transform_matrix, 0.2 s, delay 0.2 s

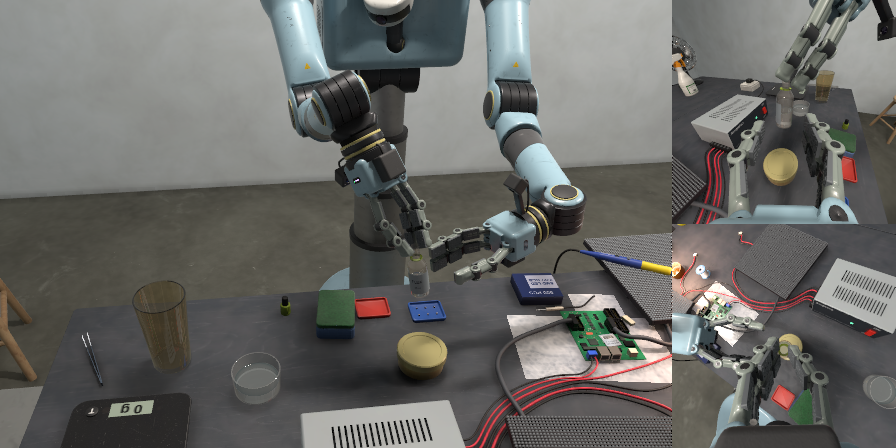R 662 -84 220, 44 40 -81, 53 -84 -13, 11. L 650 -24 170, 37 -92 -15, -93 -36 -9, 50. Camera 1334 -270 696, -84 9 -54, 11 99 0
right matrix: 0.728 0.527 0.439 0.662 0.369 -0.841 0.397 -0.084 0.578 -0.127 -0.806 0.220; gripper: 0.011
left matrix: -0.025 -0.930 0.366 0.650 -0.173 -0.356 -0.918 -0.024 0.985 -0.086 -0.152 0.170; gripper: 0.050

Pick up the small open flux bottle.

right matrix: 0.728 0.526 0.439 0.663 0.369 -0.841 0.397 -0.084 0.578 -0.127 -0.806 0.220; gripper: 0.000
left matrix: -0.026 -0.931 0.365 0.665 -0.172 -0.356 -0.919 -0.063 0.985 -0.086 -0.151 0.168
